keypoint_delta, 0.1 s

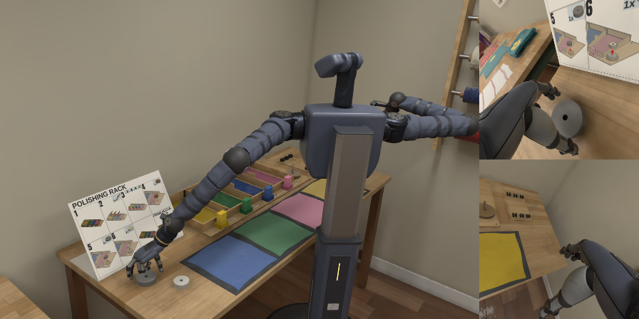R 712 652 2003, 0 100 0, -6 0 100, 96, tips 15 -12 123, 21 106 124, 4 106 125, -13 107 122, -28 104 102. L -303 976 1282, 0 100 0, 94 0 35, 92, tips 15 7 124, 23 -100 125, 6 -100 125, -10 -41 66, -21 -40 59. Base. Camera 1009, 1 38 93, 100 -4 0

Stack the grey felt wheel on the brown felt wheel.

R500500500t500500500 L501505499503500502495500499t500501500i500500500m500500500r500500500l500500500 B500500500
